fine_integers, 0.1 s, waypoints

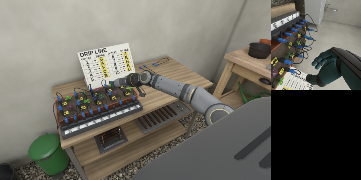R 608 70 1082, 82 -5 -58, 14 98 11, 25, tips 13 20 104, 18 58 105, 4 58 105. Base. Camera -5 235 1544, 71 -32 -63, -40 -91 0
60792,7024,108194,2142,21741,472,2512,1261,2037,10398,1786,5795,10516,378,5822,10491,0,0,0

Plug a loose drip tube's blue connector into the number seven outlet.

60658,3128,108218,5911,23100,163,2780,1229,1980,10396,1784,5958,10515,378,6040,10491,56,-19,0
